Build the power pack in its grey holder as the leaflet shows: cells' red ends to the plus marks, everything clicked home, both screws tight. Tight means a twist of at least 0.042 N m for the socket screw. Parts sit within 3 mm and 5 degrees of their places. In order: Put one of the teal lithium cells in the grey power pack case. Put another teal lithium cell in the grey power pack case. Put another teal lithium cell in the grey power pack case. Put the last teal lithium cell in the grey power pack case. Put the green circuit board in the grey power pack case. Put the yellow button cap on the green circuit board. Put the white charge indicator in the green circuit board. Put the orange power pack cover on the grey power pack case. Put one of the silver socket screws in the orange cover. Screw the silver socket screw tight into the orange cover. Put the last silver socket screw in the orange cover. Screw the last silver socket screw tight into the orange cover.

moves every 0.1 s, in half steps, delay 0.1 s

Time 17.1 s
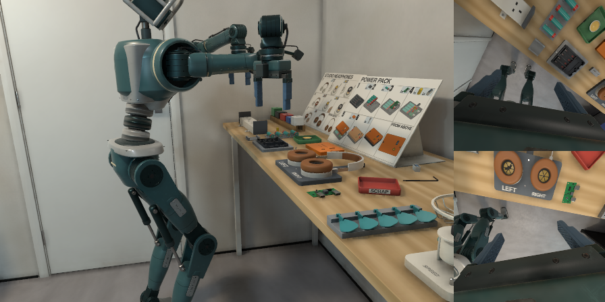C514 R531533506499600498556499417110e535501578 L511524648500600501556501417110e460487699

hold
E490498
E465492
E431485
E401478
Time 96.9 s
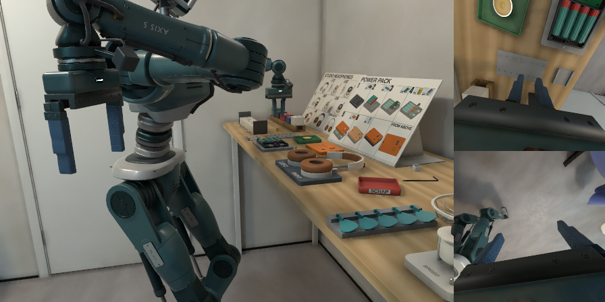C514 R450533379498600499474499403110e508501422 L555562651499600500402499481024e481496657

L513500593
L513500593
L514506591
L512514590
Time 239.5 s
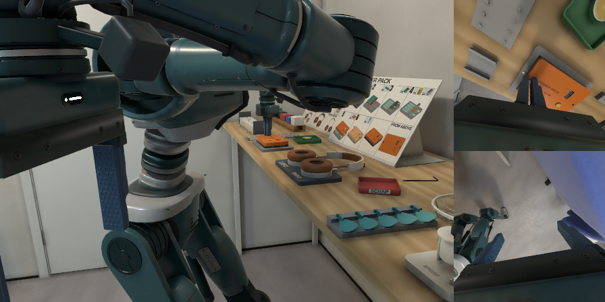C514 R471533307498600499474499403110e529501350 L538577626499600501543501410005e490484583

L498500499500584500500
L500500500500584500500
L500500500500582500500
L500500500500584500500
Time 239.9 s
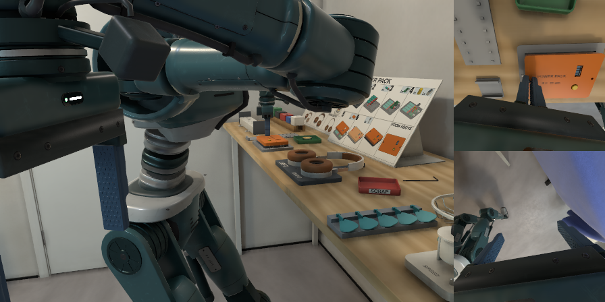C514 R471533307498600499474499403110e529501350 L538577626500600501484501401005e488486583

L498500499498584499500
L498500499498584499500
L498500499499582502500
L498500499500582500500
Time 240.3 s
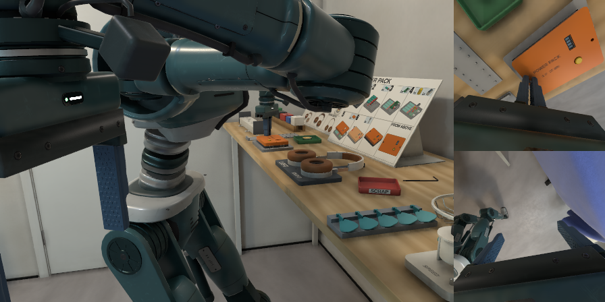C514 R471533307498600499474499403110e529501350 L539577626501600500431501427005e487488583

L500500500500584500500
L500500500500568500500
L500500500500538500500
hold
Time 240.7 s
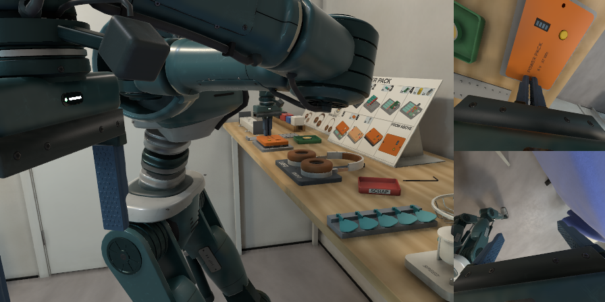C514 R471533307498600499474499403110e529501350 L539577626500600500404500471005e486490583

hold
L500500500500500500515
L500500500500500500507
hold
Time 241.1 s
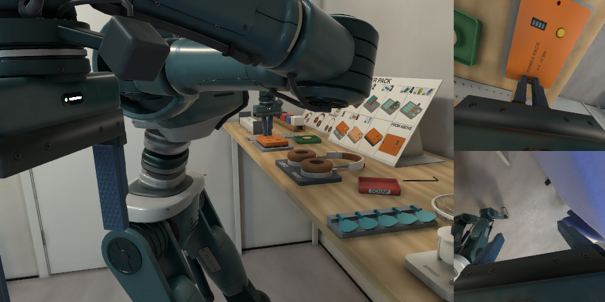C514 R471533307498600499474499403110e529501350 L539577626500600500404500473015e485490583

hold
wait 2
L500500500500478500500
L500500500500432500500
L500500500500394500500
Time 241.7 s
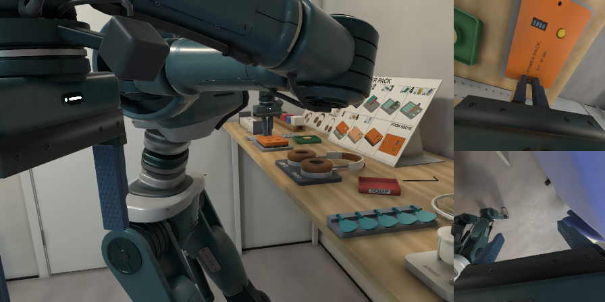C514 R471533307498600499474499403110e529501350 L539577626501600500405501468012e486490583

L499500502502378501500
L501500503502376501500
L500500500500376500500
L500500500500376500500
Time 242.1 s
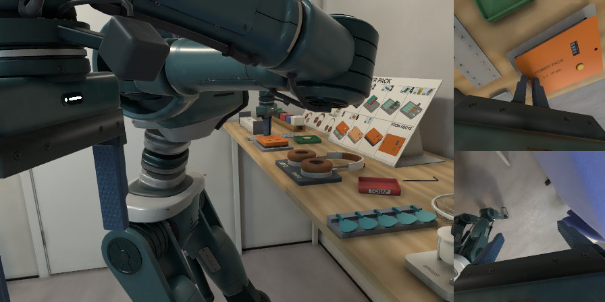C514 R471533307498600499474499403110e529501350 L539577626500600501458501409012e488487583

L500500500500374500500
L500500500502376501500
L500500500502376501500
L502500501500376500500
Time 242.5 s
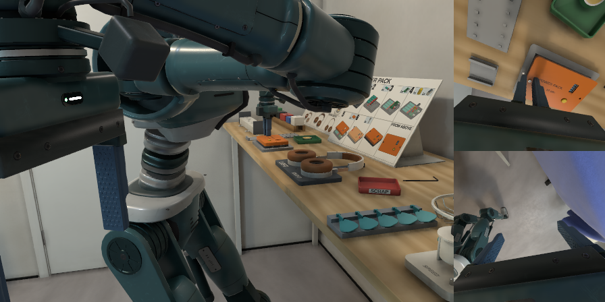C514 R471533307498600499474499403110e529501350 L538577626499600501544502410012e490484583

L502500501500376500500
L500500500502376501500
L498500499502376501500
L500500500500398500500
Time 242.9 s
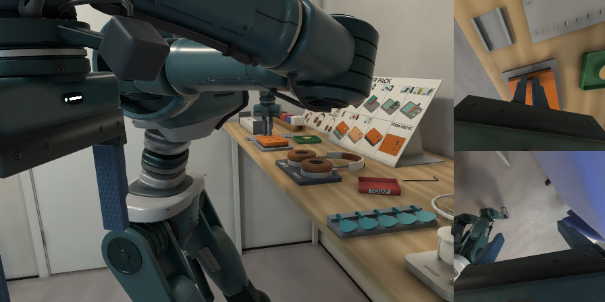C514 R471533307498600499474499403110e529501350 L538577625498600500594502467012e494481583

L500500500500444500500
hold
hold
hold
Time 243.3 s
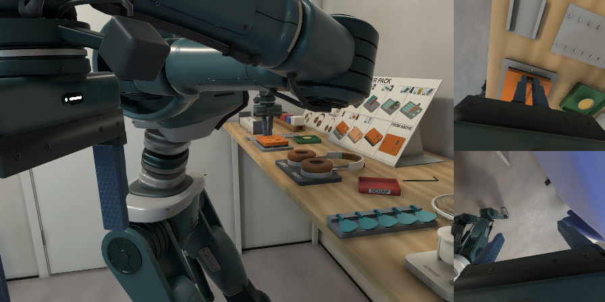C514 R471533307498600499474499403110e529501350 L538577625498600499597502524012e496479582

hold
L500500500500500500496
hold
L500500500500500500497
hold
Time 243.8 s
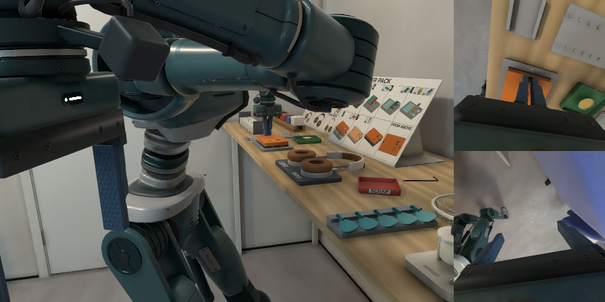C514 R471533307498600499474499403110e529501350 L538577625498600499597502524007e495479582

L500500500500500500497
hold
hold
L500500500500500500504
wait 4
L500500500500516500500
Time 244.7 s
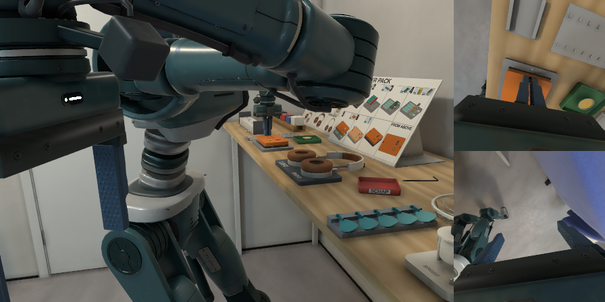C514 R471533307498600499474499403110e529501350 L538577625498600499597502524005e495479582

L500500500500546500500
L500500500500570500500
L500500500498580499500
L500500500498582499500
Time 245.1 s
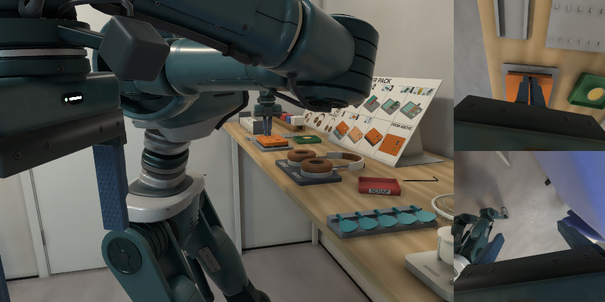C514 R471533307498600499474499403110e529501350 L538577625498600500600502496005e494480583

L500500500500582500500
L498500499500584500500
L498500499500582500500
L500500500498582499500
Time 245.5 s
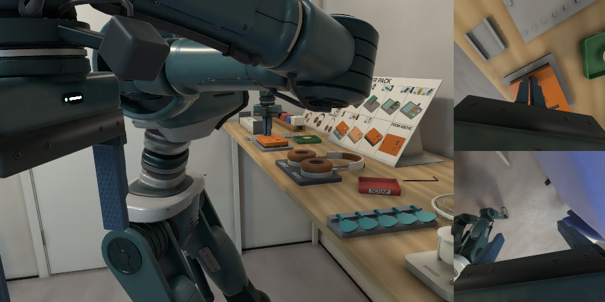C514 R471533307498600499474499403110e529501350 L538577625498600501581502441005e492482583

L500500500500472500500
hold
hold
hold
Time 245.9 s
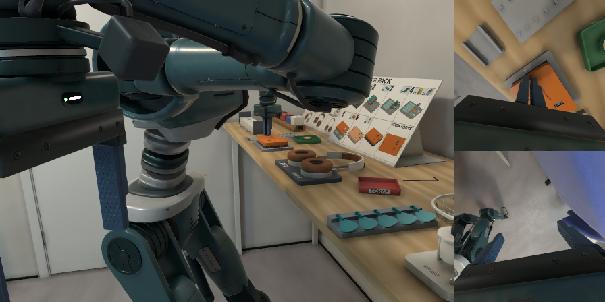C514 R471533307498600499474499403110e529501350 L538577626498600501579502439005e492482583

L500500500500502500500
L500500500500500500514
L500500500500500500507
hold
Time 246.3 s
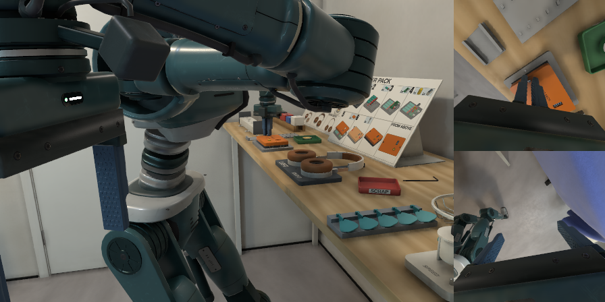C514 R471533307498600499474499403110e529501350 L538577625498600501579502439012e492482583

L500500500500500500500
hold
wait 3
L500500500500478500500
L500500500500434500500
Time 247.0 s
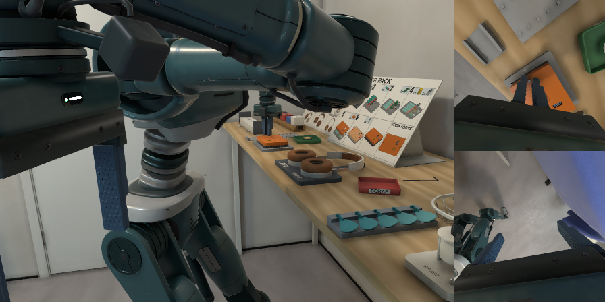C514 R471533307498600499474499403110e529501350 L538577625498600501579502439012e492482583

L500500500500400500500
L500500500502386501500
L500500500502384501500
L500500500500404500500
